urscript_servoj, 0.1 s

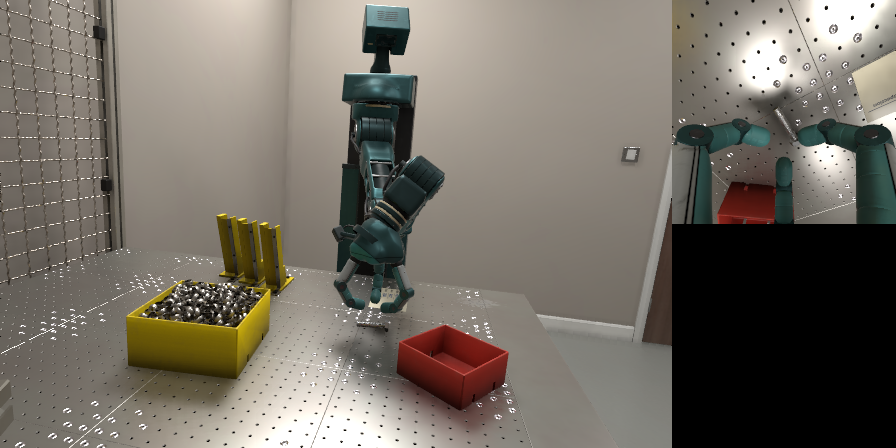R joints -17 51 72 -41 -106 -122, 619 93 39, 0 0 -100, -52 86 0, 33, tips 0 -25 136, 22 12 136, -21 12 136. Torso joints 512. Camera 1336 167 328, -96 -20 -19, -21 98 6
servoj([-0.2966, 0.8843, 1.2581, -0.7075, -1.8568, -2.1224])
rq_move(198)
set_thumb([0.000, -0.025, 0.136])
set_index([0.022, 0.012, 0.136])
set_middle([-0.021, 0.012, 0.136])
set_torso([0.512])

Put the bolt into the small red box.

servoj([-0.2972, 0.8774, 1.2442, -0.7040, -1.8413, -2.1080])
set_index([0.021, 0.013, 0.136])
set_middle([-0.022, 0.012, 0.136])
